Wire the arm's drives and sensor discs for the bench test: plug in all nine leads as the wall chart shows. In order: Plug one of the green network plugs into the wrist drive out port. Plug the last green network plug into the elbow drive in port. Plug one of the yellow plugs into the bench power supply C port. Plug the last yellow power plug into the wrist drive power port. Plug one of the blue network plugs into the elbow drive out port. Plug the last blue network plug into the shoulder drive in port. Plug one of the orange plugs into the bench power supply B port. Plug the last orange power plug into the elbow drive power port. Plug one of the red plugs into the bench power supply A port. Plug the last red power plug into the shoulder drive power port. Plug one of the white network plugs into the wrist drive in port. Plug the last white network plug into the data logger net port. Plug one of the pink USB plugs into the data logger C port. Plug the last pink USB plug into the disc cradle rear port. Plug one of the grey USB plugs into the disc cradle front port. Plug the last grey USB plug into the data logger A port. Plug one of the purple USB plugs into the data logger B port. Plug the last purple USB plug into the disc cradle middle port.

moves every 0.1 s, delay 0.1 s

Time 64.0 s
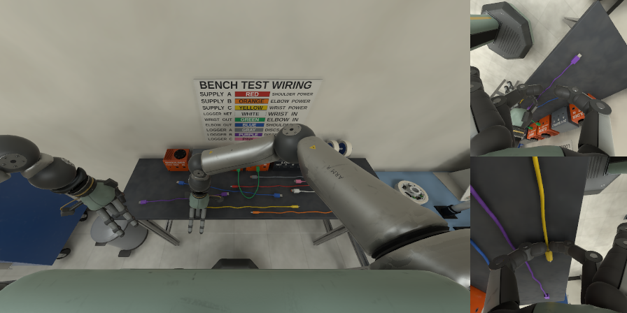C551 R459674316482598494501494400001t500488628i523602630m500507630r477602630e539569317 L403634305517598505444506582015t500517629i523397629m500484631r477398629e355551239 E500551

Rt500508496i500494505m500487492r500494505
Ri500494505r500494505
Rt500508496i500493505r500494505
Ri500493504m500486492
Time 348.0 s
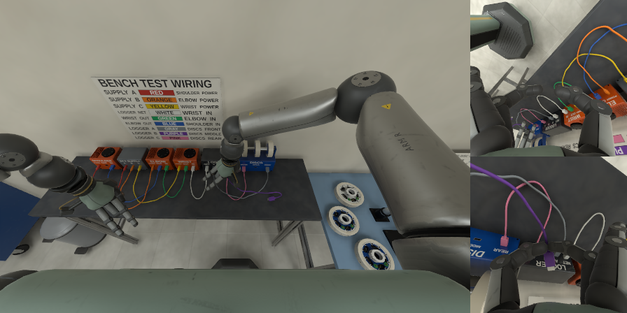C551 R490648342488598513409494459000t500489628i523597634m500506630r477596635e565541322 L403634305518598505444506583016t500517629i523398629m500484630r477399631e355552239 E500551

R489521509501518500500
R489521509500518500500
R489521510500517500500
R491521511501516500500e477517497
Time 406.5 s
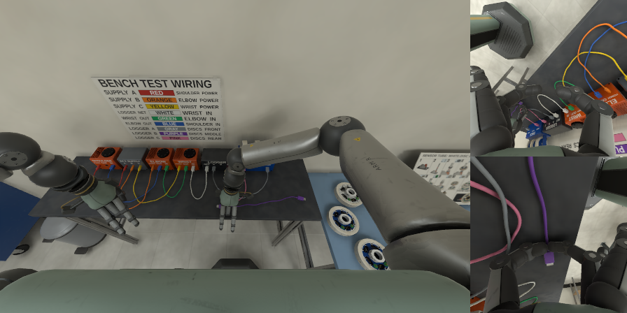C551 R490673317484598488506489401000t500489628i523603629m500506630r477591639e567566320 L405633305518598505444506583019t500519629i523399631m500483630r477398629e355552240 E500551

hold
hold
R501492498
R501483498501500501500
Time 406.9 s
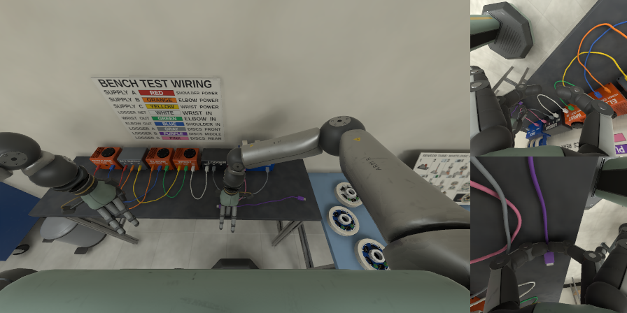C551 R490673317484598488506489401000t500489628i523603628m500506630r477588640e567566320 L405633305518598505444506583019t500519629i523399631m500483630r477398629e355552240 E500551

R500473500503500501500
R501467501504501500500
R500470503503506500500
R499478506502512500500
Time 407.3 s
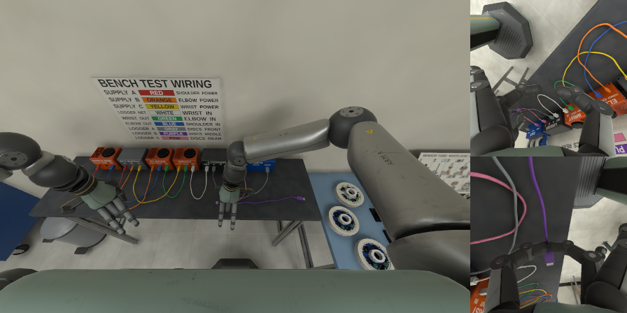C551 R490661317483598492504493400000t500489628i523603628m500506630r477588640e570560321 L405633305518598505444506583019t500519629i523399631m500483630r477398629e355553240 E500551

R498487509501516500500
R499493510500517500500
R498496510500518500500
R499497509500518500500
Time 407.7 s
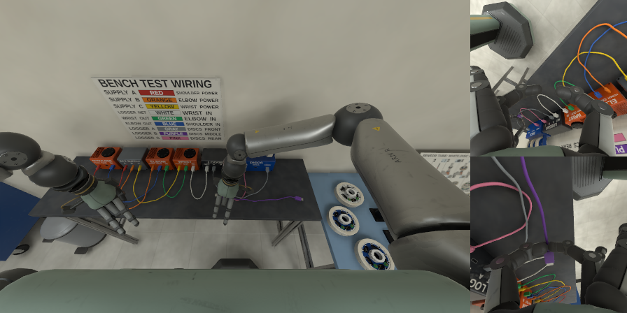C551 R489656322482598497481494402000t500489628i523603628m500506630r477588640e571558321 L405633305518598505444506583019t500519629i523399631m500483630r477398629e355553240 E500551

R498497509500518500500
R498497509501518500500
R498498509501518500500
R498498509500517501500e497502500
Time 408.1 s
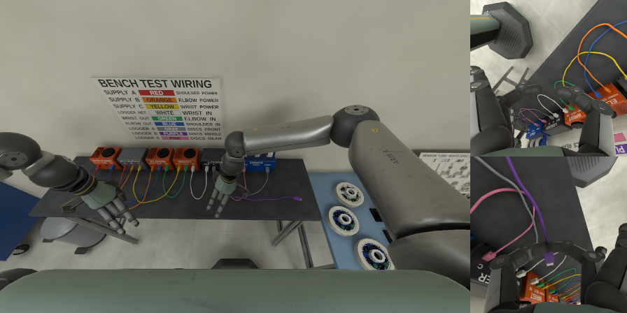C551 R487655326482598503454494411000t500489628i523603628m500506630r477588640e571559321 L405633305518598505444506583019t500519629i523399631m500483630r477398629e355553240 E500551

R498498509500517501500e495501500
R498499509500518500500e492500501
R498500509501518500500e491502501
R497499510501518500500e492505500
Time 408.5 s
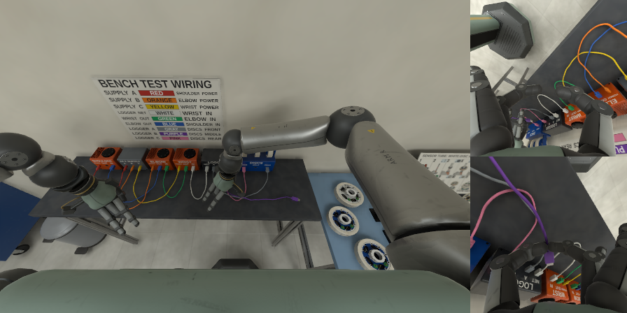C551 R486655331483598507432494427000t500489628i523603628m500506630r477588640e569559321 L404633305518598505444506583019t500519629i523399631m500483630r477398629e355552240 E500551

R497499510500518500500e491504500
R498502510500518500500
R498503510501518500500
R498503511501518500500
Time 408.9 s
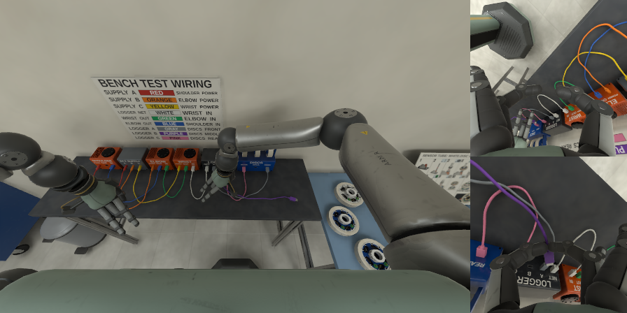C551 R485655336486598512415494448000t500489628i523603628m500506630r477588640e565561321 L405633305518598505444506583019t500519629i523399631m500483630r477398629e355552240 E500551

R497504512500518500500
R497505512500518500500
R497505512501518500500
R497506512501518501500
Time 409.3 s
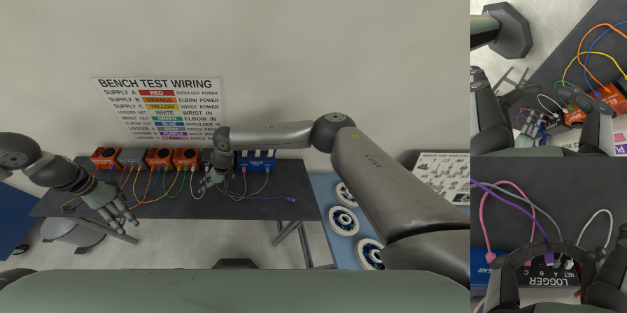C551 R483658342490598515404494473000t500489628i523603628m500506630r477588640e561564321 L405633305518598505444506583019t500519629i523399631m500483630r477398629e355553240 E500551

R498509513500517502500
R499512513500515503500
R499511510500511503500
R500507506501506503500
